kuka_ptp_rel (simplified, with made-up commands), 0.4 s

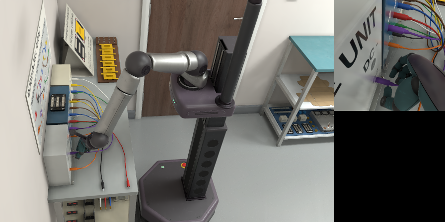R joints -31 70 1 79 123 -46 3, 603 183 52, 47 13 -87, -6 -98 -17, 11, tips 17 29 106, 17 65 108, 7 43 74, -10 40 66, -21 39 59. Torso joints 859. Base. Camera 495 1208 1295, -20 -70 -68, -98 17 11

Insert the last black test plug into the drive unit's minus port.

PTP_REL {A1 -5.08, A2 -5.76, A3 -4.42, A4 11.64, A5 -12.21, A6 9.22, A7 4.10}
GRIP(10.7)
